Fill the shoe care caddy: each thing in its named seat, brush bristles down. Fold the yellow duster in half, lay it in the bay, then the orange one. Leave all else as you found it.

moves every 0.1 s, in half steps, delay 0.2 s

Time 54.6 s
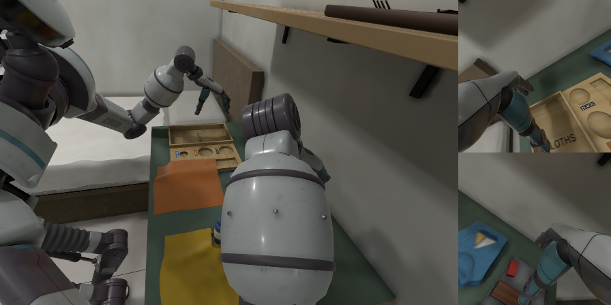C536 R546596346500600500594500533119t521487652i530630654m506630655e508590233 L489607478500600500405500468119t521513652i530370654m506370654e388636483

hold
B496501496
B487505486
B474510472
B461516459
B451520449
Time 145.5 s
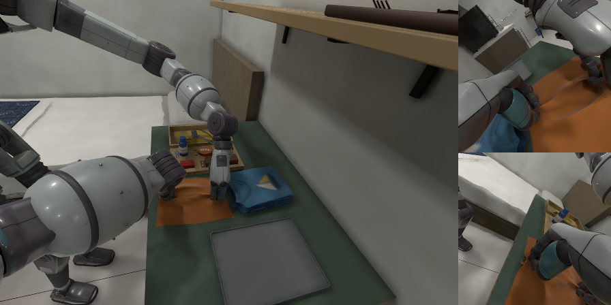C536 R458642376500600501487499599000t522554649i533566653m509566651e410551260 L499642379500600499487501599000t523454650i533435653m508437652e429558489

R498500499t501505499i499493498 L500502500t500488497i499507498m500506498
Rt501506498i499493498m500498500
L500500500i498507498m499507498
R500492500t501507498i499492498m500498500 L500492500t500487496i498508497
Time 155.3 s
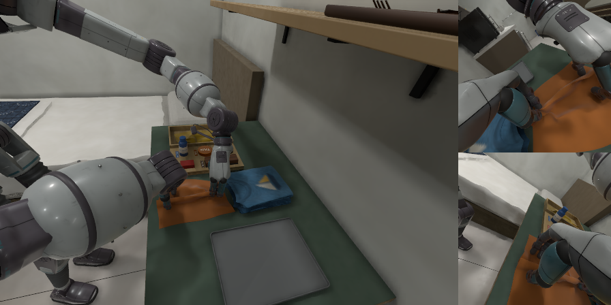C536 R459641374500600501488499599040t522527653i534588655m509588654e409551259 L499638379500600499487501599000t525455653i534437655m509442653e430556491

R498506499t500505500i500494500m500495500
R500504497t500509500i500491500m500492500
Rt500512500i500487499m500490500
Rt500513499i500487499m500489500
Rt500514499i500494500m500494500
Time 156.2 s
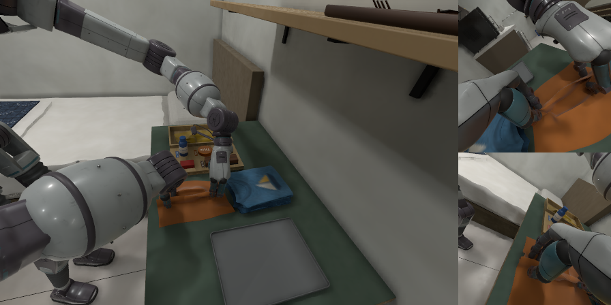C536 R459641374500600500488500599017t521536654i534573655m509573654e409550259 L499638379500600499487501599000t525455653i534437655m509442653e430556491

Rt501513497i499496499m500496499
Rt501521494i498491498m500492497
Rt502522493i498491497
Rt501512496i499495498
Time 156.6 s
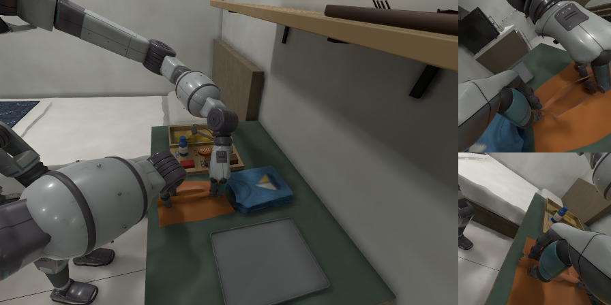C536 R459642374500600500488500599003t522545653i533568654m509568653e409551259 L499638379500600499487501599000t525455653i534437655m509442653e430557491

Rt501508498i500497499m500498500
Rt500506499i500498500m500499500
Rt500505499
hold
Rt500503499
Ri500499500m500500501
Rt500506498i500497499m500498500
R500504500t501512496i499494498m499496498 L502498501
R500502500t501516495i499492497m499494497
hold
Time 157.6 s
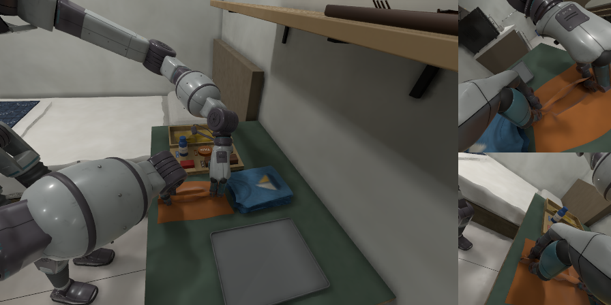C536 R459642374500600501488499599001t522546653i533567654m509567653e409551259 L499638379500600499487501599000t525455653i534437655m509442653e430556491

R499494502 L500490500
R499478502 L500474500e508480506
R500462500 L501460498
R500454500t501515495m500494498 L500458497
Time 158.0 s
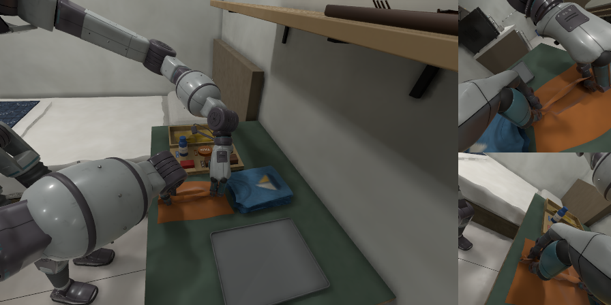C536 R459641374500600501488499599000t522547652i534567654m509566653e409550258 L499637379500600499487501599000t525455653i534437655m509442653e430555492

R497458500 L498470499
R500460500
R503470500m499494497
hold
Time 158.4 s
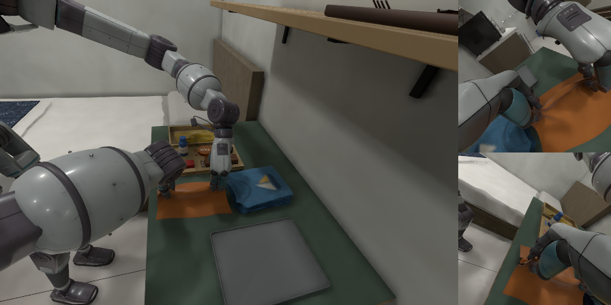C536 R459632374500600501488499599000t522547653i534567654m509566653e409546256 L499629379500600499487501599000t525455653i534437655m509442653e431551493

R500498500
hold
hold
hold
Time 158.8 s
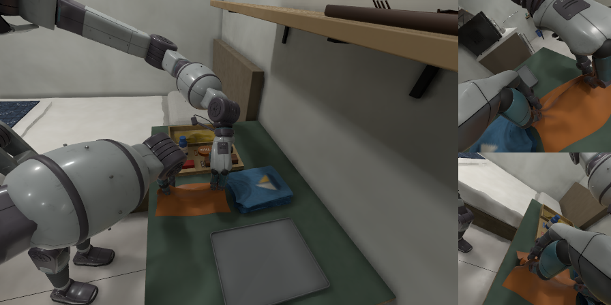C536 R459629374500600501488499599000t522547653i534567654m508566653e409545256 L499629379500600499487501599000t525455653i534437655m509442653e431552493

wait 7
R500472500 L497472500
R503442500 L497440500
R504416501e507456488 L500414500e509454517
R500412503 L496412499
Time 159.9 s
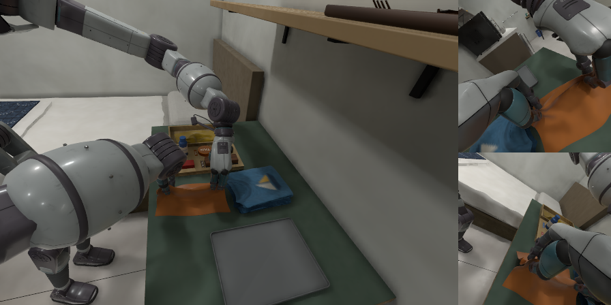C536 R459626374500600501488499599000t522547653i534567654m508566653e409543255 L499626379500600499487501599000t525455653i534437655m509442653e431549495

R503406502 L496406499
R504406505 L496406505
R501408518 L498406519e501452526
R498410536500498500500 L498410536e495450536
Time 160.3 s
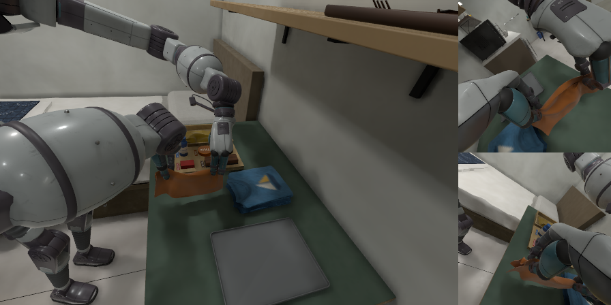C536 R460604375500600501488499599000t522547653i534567654m508566653e411534253 L498604380500600499487501599000t525455653i534437655m509442653e433540498

R494424564 L496422565500498500500
R492444587499496502500e554480551 L491442591
R491466607e565488570 L492464610499496502500
R493482615500496500500e567496581 L490484618
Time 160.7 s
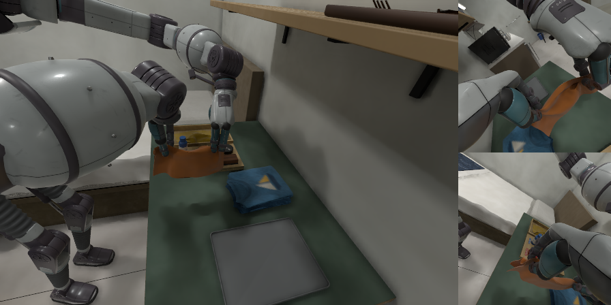C536 R458589386500600501486499599000t522547653i534567654m508566653e418529259 L497588391501600499486501599000t525455653i534437655m509442653e429531509

R490500618e563508589 L488502624500496503500
R490496618501496498500e560506593 L488498624
R489496620501496498500e554504597 L488496624500496500500
R487502619e552506600 L485502625
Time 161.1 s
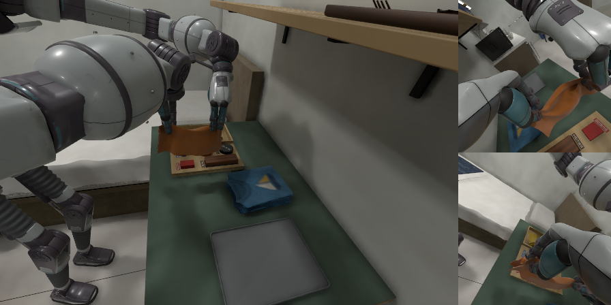C536 R457586407500600500484500599000t522547653i534567654m508566653e432528277 L495586413500600499484501599000t525455653i534437655m509442653e416529525

R489500620501496498500e545504602 L488498624502496501500
R489502620e540504606 L488502624
R490500618501496498500e536504608 L491500624502496501500
R489504617e530506609 L488504624
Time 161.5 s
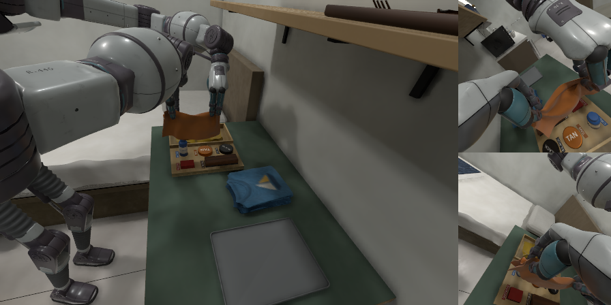C536 R454586432500600500481500598000t522547653i534567654m508566653e442529299 L492586439500600499481501598000t525455653i534437655m509442653e402527538

R489512617502496501500e523510611 L487510623500496500500
R490518616 L488516622500496500500
R489534613501496498500 L487534619
R489542613 L488542614502498501500
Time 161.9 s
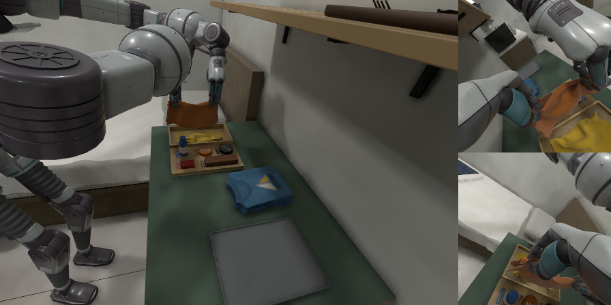C536 R452588456499600500479499598000t522547652i534567654m508566653e447531323 L490587465501600499479501598000t525455653i534437655m509442653e389525547

R489548610501498498500 L488546614502496501500e456496522
R489550607501496498500 L487550613500496500500e460494520
R490550606 L487550613500496500500
R490554603502498497500 L486554607502496501500
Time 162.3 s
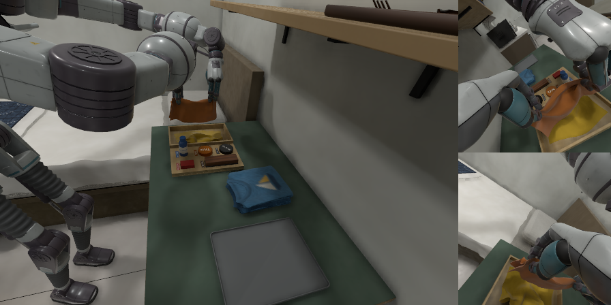C536 R449596480499600500477500597000t522547652i534567654m508566653e446536346 L487596489500600499477501597000t525455653i534437655m509442653e379525551

R495564572502498497500 L493562575
R500576533 L498574536
R508572486 L507570488
R515556454 L514552455e524520485
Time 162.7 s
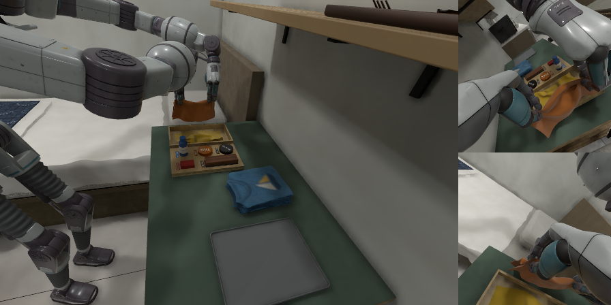C536 R447608498499600500474500597000t522547652i534567654m508566653e441544363 L485609508500600498475502597000t525455653i534437655m509442653e376528552

R517540438 L517538438e528514483
R516536437 L516532437
R515532441 L513532440
R515534444 L514534445
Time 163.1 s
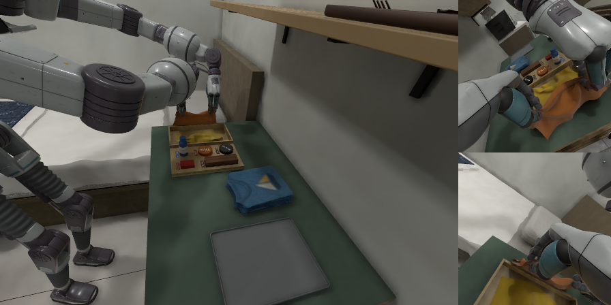C536 R450619489500600501475499597000t522547652i534567654m508566653e441549353 L488619499499600499475501597000t525455653i534437655m509442653e382532549

R513532447 L514532448
R514530448 L516528449
R512528451e499508462 L514528453
R510528454 L512528454
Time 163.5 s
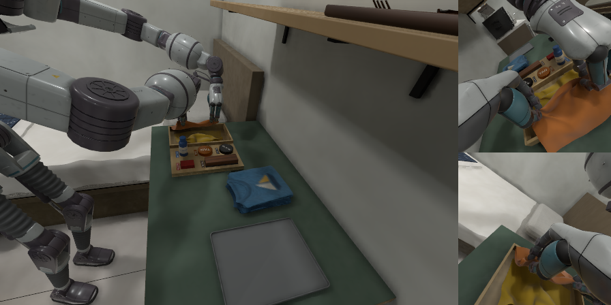C536 R453626478500600501475499597000t522547652i534567654m508566653e441553343 L491626488499600499475501597000t525455653i534437655m509442653e387537545

R507528458 L512530458e521512483
R509528459 L513528460
R509528459 L514526463
R508526460 L511526463
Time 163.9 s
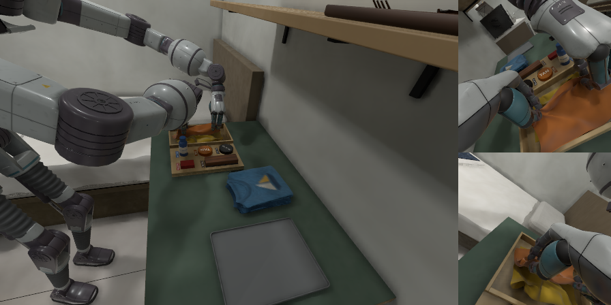C536 R455632468500600501475499597000t522547652i534567654m508566653e440555335 L493632479499600499475501597000t525455653i534437655m509442653e392540541

R504516475 L505516476
hold
hold
L499502502
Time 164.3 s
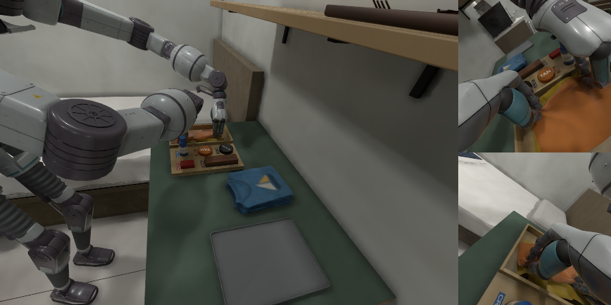C536 R457636462500600501475499597000t522547652i534567654m508566653e439556331 L495636472499600499475501597000t525455653i534437655m509442653e395543538

hold
hold
hold
L501500498
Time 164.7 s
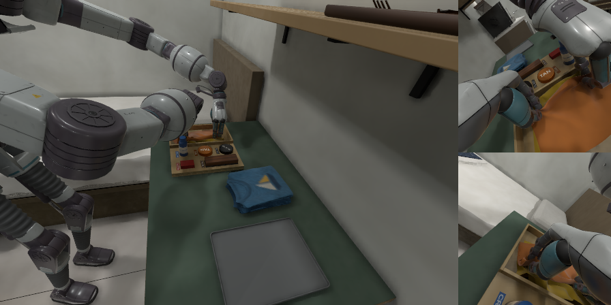C536 R457636462500600501475499597000t522547652i534567654m508565653e439556331 L495636473500600499475501597000t525455653i534437655m509442653e395543538

hold
hold
hold
R501500498 L501500498
R501500496t501511496i498495498m500497498 Lt498488496i499505498m499501498
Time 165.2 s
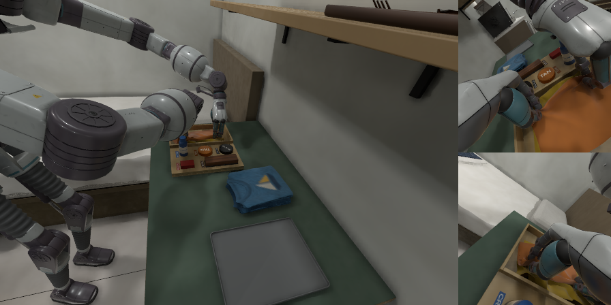C536 R457636462500600501475499597000t522547652i534567654m508565653e439556331 L495636472500600499475501597000t525455653i534437655m509442653e395543538

R502498494t500501499i499504500m500506500 L502496494t497498498i500494500m500490500
R502494491t500492500i500511500m501512501 L502492491t496506500i500486501m500486501
R503488490t500489501i500512501m500513502 L504488488t497509501i500485500m500484501
R504482488 L504484488t498509502i500488500m500486501
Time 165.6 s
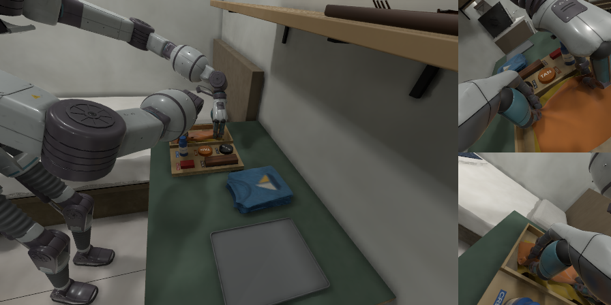C536 R457635461500600501475499597004t522547652i533571654m509571653e439556330 L496635471500600499475501597002t523455652i534432655m509434653e396543538

R504476488 L504476488i500495500m500492501
R503468490 L503470490t500501500
R502458494 L502458494e498476509
R500446497 L500446497
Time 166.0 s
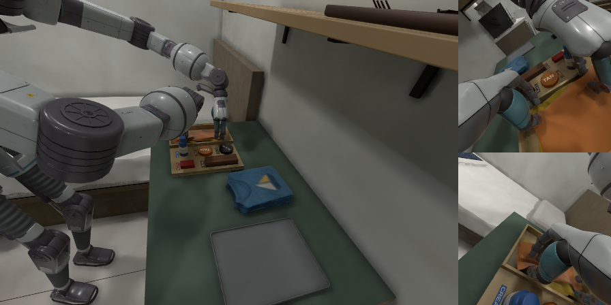C536 R458630459500600501475499597023t522537653i534579655m509580655e440554327 L496631469500600499475501597022t521463653i534421655m509421655e396541538

R500432500 L500430500
R500424500 L498424499500500500500
R499426502 L500426500
R500436500e514462495 L500436500e497472510
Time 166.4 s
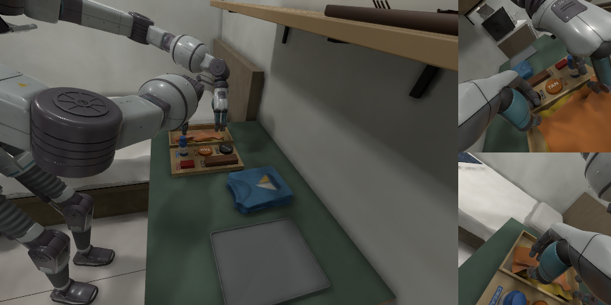C536 R458617458500600501475499597023t522536653i534579655m509580655e442547325 L496617469500600499475501597022t521463653i534421655m509421655e395535541

R500456500e510472497 L500456500e500478507
R503472500e506482499 L502470501
R500486500e503492500
L500494500
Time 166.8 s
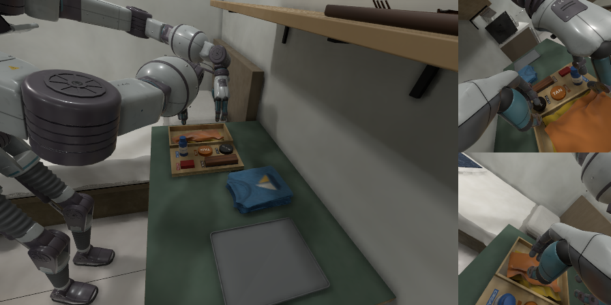C536 R458607458500600501475499597023t522536653i534579655m509580655e444541324 L496607469500600499474501597022t521463653i534421655m509421655e394531542

R500500500
hold
hold
hold
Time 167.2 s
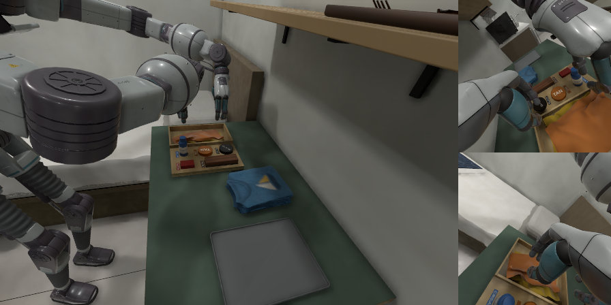C536 R458606458500600501475499597023t522536653i534579655m509580655e445540324 L496606469500600499474501597022t521463653i534421655m509421655e394531543

R484488488t500497500i500503500m500503500 L486488512t500503500i500497500m500497500
R467474475t500494500i500507500m500506500 L471474525t500507500i500494500m500494500
R452462464t500490500i500509500m500509500 L454460538t500510500i500491500m500491500
R443458459t500489500i500511500m500511500 L444456543t500511500i500490500m500490500
R443454456t500489500i500511500m500511500 L442456546t500511500i500489500m500489500
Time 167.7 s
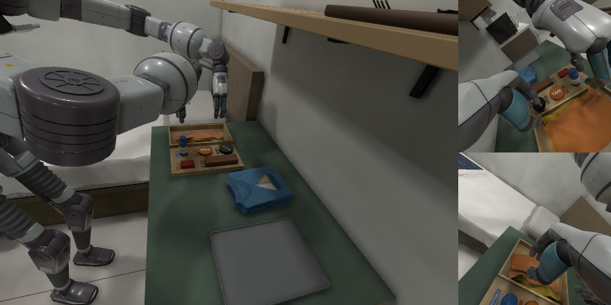C536 R452602454500600501475499597034t522531653i534586655m509585655e445538318 L491602473500600499475501597034t521469653i534415655m509415655e388528547

R444454455t500489500i500511500m500511500 L444456548t500511500i500489500m500489500
R443456456t500489500i500511500m500511500 L445456546t500511500i500489500m500489500
R446458459t500488500i500511500m500511500e494472455 L448458546t500512500i500489500m500489500
R454462465t500488500i500511500m500511500e495474464 L455462536t500512500i500489500m500489500
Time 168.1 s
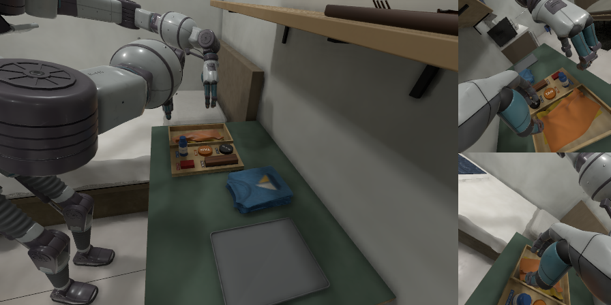C536 R441594446501600501475499597059t521519653i534598655m509598655e443533307 L481594481501600499474501597058t521481653i534403655m509403655e375522554

R463470472t500488500i500511500m500511500e496480472 L464470528t500512500i500489500m500489500
R479486484t500489500i500511500m500511500 L481486515t500511500i500489500m500489500
Rt500492500m500508500 L495496506t500509500i500491500m500491500
hold
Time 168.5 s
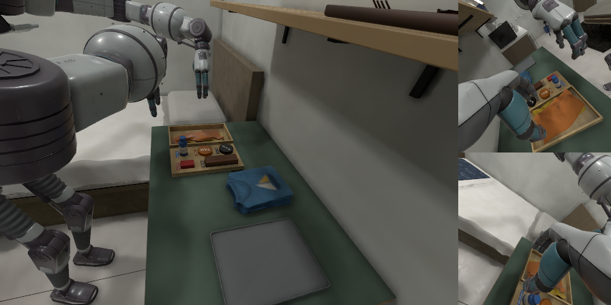C536 R432587439501600501475499597088t521504653i534612655m509612655e442529300 L472586488501600499474501597086t521495653i534389655m509389655e366518557

hold
hold
hold
hold
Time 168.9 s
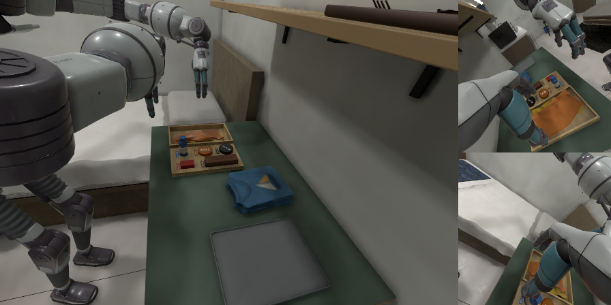C536 R433587438500600501475499597099t521498653i534618655m509618655e443529301 L472586489500600499475501597101t521503653i534382655m509382655e366518557

hold
hold
L500500503
hold
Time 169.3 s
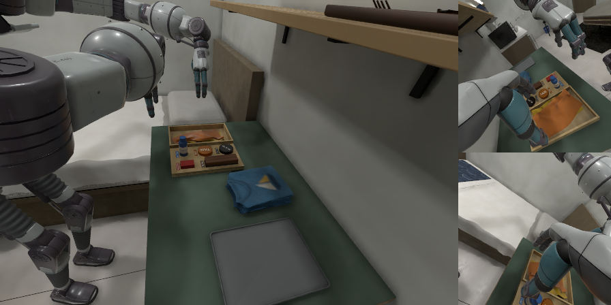C536 R432586438500600501475499597100t521498653i534618655m509618655e442529301 L472586489500600499475501597101t521503653i534382655m509382655e366518557

hold
hold
hold
hold
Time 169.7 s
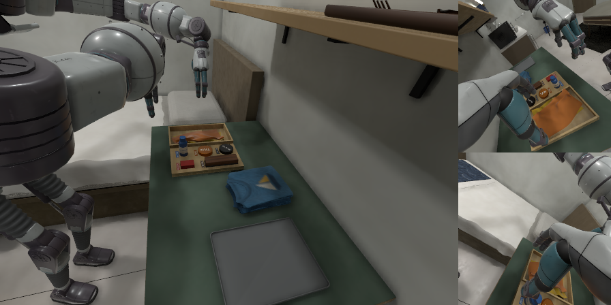C536 R432586438500600501475499597100t521498653i534618655m509618655e443529301 L472586489500600499474501597101t521503653i534382655m509382655e366518557

hold
hold
hold
hold
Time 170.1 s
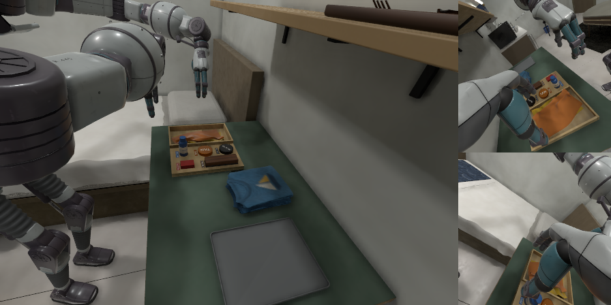C536 R432587438500600501475499597100t521498653i534618655m509618655e443529301 L472586489500600499475501597101t521503653i534382655m509382655e366518557

hold
hold
hold
hold
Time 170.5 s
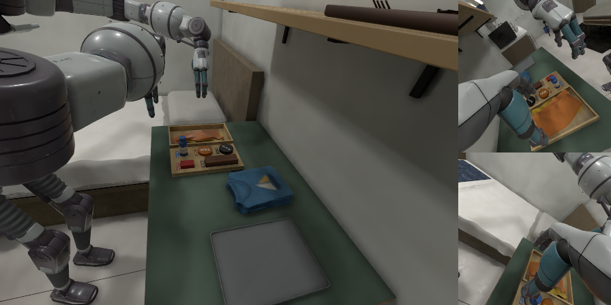C536 R432586438500600501475499597100t521498653i534618655m509618655e443529301 L472586489500600499475501597101t521503653i534382655m509382655e366518557

done
